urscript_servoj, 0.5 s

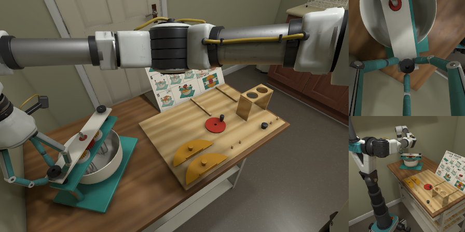R joints 77 5 -67 55 -114 100 71, 624 68 198, 0 0 -100, -90 43 0, 39, tips 0 -26 199, 22 13 199, -22 13 199. Torso joints 490. Base. Camera 216 132 616, 35 -62 -70, -89 -45 -5
servoj([1.3431, 0.0899, -1.1718, 0.9678, -1.9818, 1.7404, 1.2448])
rq_move(198)
set_thumb([0.000, -0.026, 0.199])
set_index([0.022, 0.013, 0.199])
set_middle([-0.022, 0.013, 0.199])
set_torso([0.490])
set_base([0.000, 0.000, 0.0000])

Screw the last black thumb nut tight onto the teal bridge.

servoj([1.3792, 0.1002, -1.2507, 0.9650, -1.9062, 1.7022, -0.0022])
set_index([0.022, 0.012, 0.199])
set_base([0.000, 0.000, 0.0003])
